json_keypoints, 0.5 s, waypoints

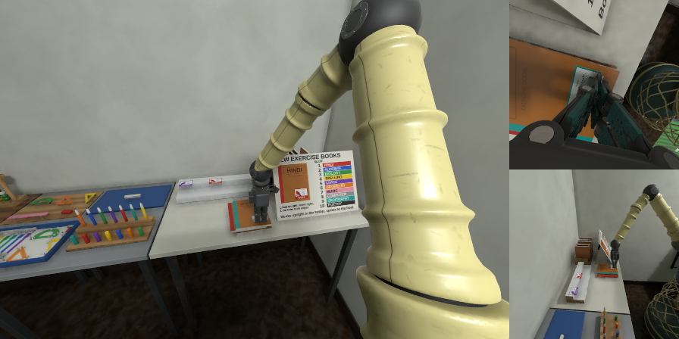R 638 -355 50, -4 1 -100, -95 32 4, 3. Base. Head -29 28. Camera 129 -44 607, 77 -43 -47, -48 -88 0
{"arm": {"points": [642.8, -356.8, 170.0, 649.3, -359.2, 49.6, 627.2, -351.7, 50.6]}, "base": [0.0, 0.0, 0.000], "head": [-0.505, 0.490]}

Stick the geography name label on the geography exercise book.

{"arm": {"points": [646.7, -356.9, 190.5, 674.9, -367.0, 69.3, 609.9, -344.9, 71.8]}, "base": [-0.1, 0.0, 0.000]}
